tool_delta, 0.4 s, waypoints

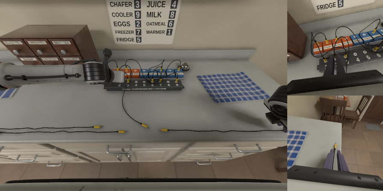R 578 401 170, 70 71 0, -1 0 -100, 17. L -141 381 445, 5 70 71, 100 1 -8, 8. Base. Head 0 50. Camera 450, 0 77 64, 100 0 0

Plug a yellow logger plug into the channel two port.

R500499500500500500500 L496500503500499500492 B500500500
